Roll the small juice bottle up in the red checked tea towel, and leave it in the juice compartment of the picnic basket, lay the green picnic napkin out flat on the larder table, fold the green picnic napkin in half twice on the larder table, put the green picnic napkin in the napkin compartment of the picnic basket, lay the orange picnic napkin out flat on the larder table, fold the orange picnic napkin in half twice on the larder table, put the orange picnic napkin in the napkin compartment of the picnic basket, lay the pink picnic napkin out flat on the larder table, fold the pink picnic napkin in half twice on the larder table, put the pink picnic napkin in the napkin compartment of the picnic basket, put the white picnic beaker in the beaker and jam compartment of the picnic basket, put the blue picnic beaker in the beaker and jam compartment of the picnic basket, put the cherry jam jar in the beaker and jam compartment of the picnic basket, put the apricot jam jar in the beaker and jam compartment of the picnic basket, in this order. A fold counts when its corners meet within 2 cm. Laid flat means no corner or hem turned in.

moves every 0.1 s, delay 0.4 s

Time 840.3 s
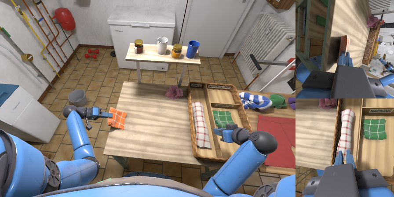C553 R591659318488585551599505515013e551652239 L442685356575562523565424493003e437650273 E506554

L511484502504498512500
L511484502505498511500
L511484502505498511500
L510485502504498511500
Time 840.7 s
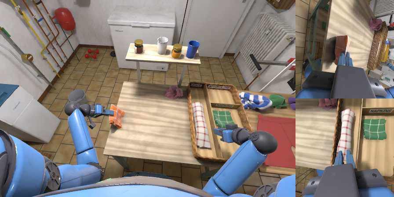C553 R591659318488585551599505515013e551652239 L446676356560574531579439491003e442652267 E506554

L509485502504498511500
L509486502505499510500
L508489502504499508500
L506492501502499506500
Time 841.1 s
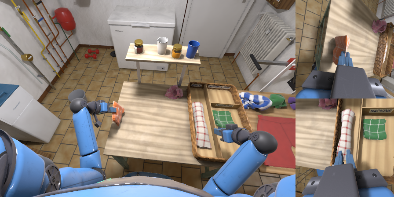C553 R590659318488585551599505515013e551652239 L451669357545581538589455490003e445652263 E506554

hold
L501498500501500501500
hold
L500500500500500501500
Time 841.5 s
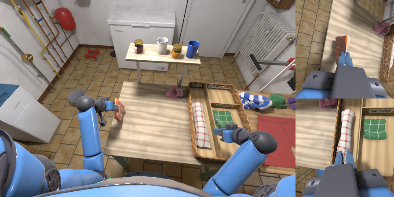C553 R590659318488585551599505515013e551652239 L454664358535583543594466490003e446652262 E506554

hold
hold
hold
hold
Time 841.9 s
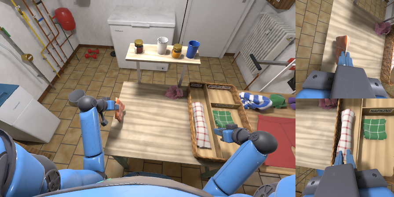C553 R591659318488585551599505515013e551652239 L455663357533583544594468490003e446652262 E506554

hold
hold
R500497500 L500497500
R500491500e499491499 L500491500e500491500
